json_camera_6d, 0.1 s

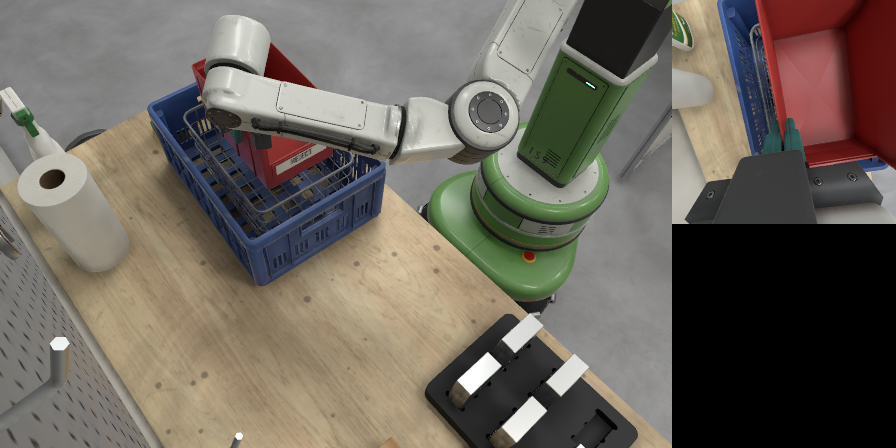R -162 -157 938, -15 30 94, 81 -51 30, 7. Camera 971, 0 -53 -84
{"arm": {"position": [-0.162, -0.157, 0.938], "rotation": [-0.570, -0.805, 0.166, 0.807, -0.511, 0.296], "gripper": 0.007}}

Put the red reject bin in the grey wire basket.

{"arm": {"position": [-0.161, -0.143, 0.961], "rotation": [-0.572, -0.805, 0.159, 0.807, -0.516, 0.287], "gripper": 0.000}}
